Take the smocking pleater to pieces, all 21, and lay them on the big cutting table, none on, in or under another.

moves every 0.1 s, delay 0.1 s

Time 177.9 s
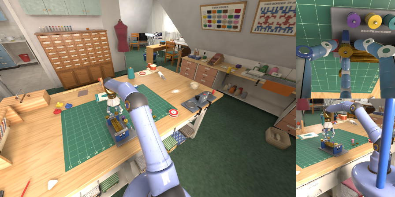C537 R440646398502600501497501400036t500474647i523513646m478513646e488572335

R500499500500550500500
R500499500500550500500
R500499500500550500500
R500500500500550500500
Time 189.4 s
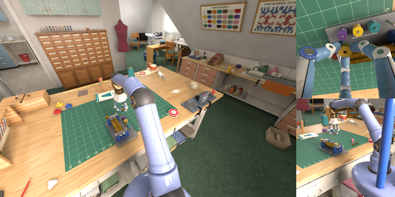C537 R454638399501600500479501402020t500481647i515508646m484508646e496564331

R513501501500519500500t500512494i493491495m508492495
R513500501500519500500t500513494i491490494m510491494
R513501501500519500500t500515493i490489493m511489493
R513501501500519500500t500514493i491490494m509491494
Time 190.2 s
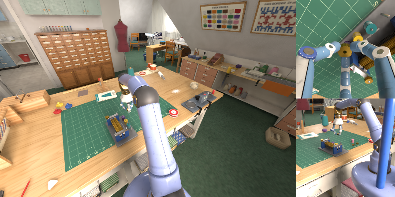C537 R465639400502600500429501429020t500481646i516508646m484508646e499560329

R513502500500519500500t500515494i491491495m509491495
R512503499500519500500t500512495i493492496m507492496
R513503499500519500500t500514494i491490495m509491495
R513503498500519500500t500515492i490489493m511490493
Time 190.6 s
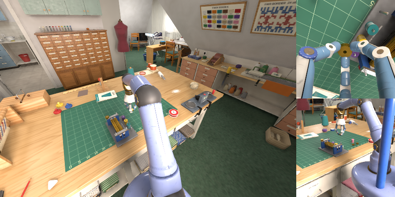C537 R470640400501600499412501452020t500481647i516508646m484508646e501558327

R513504497500518500500t500517492i489489492m512489493
R513505497500518500500t500512495i494492496m506492497
R514506498500519500500
R514506498500519500500t500513494i492491495m508491495
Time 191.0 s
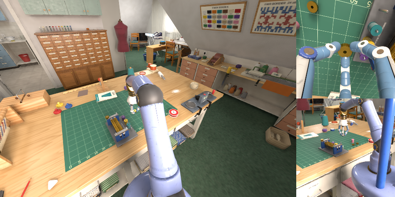C537 R475642399501600499403500478020t500481647i516508646m483508647e502556326

R513505497499519500500i494492496m507492496
R513504497499519500500
R513505498500518499500t500514493i492491495m509491495
R513505499500518499500t500516493i490490494m510490494
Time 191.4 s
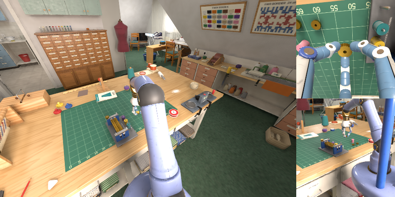C537 R481644398500600498400500506021t500481647i516508646m483508647e503555324

R513505498500519500500t500512494i494492496m507492496
R513506498500519500500
R511508498500519500500i493492495m508492495
R508510498500518500500t500513494i494492496m507492496
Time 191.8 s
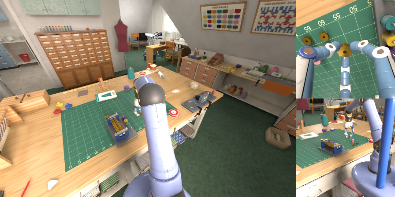C537 R486647398500600498405501531021t500481647i516508646m483508647e503555324

R506513498500518500500
R504514499500519500500
R502516500500519500500t500514494i493492496m508492495
R501518500500519500500t500515493i491490495m510491494
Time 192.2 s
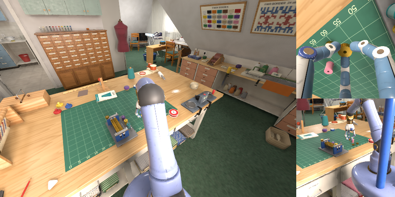C537 R488653398499600498419501559021t500481646i516508646m483508647e502556325

R500518500500518500500t500516492i490489493m511490493
R500517500500517500500i489489493m512489493
R500515500501516500500
R500514500501514500500t500514494i491491495m509491495
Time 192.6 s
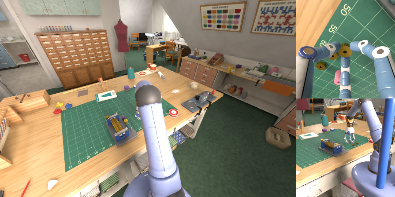C537 R488660398499600498437501578020t500481646i516508646m484508646e499559327

R499512500500511500500t500512495i494492496m506492496
R500511500500508500500
R500511500
R500510500t500514494
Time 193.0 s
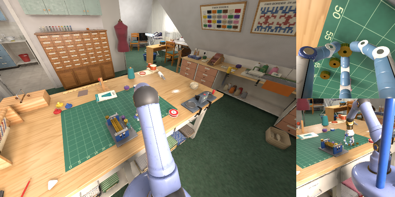C537 R488666399499600499450500586021t500481647i516508646m483508647e498561329

R500507500
R501503500
hold
R500500500
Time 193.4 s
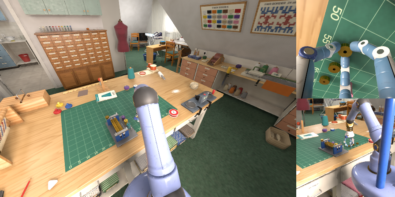C537 R489669399499600499450500586021t500481647i516508646m483508647e498561330

hold
Rt500512494
Rt500506497i497496498m504496498
R500499500t500501500i499500500m501500500
Rt500499500i501500500m499500500
Rt500499500i502501500m498501500
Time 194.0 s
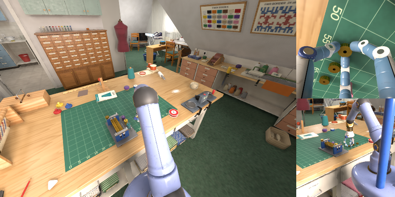C537 R488668399499600499449500586022t500480647i517509646m483509647e498561330

Rt500498500m498501500
Rt500498500i503501500m497501500
Rt500494500i506503500m494503500
Ri505504500
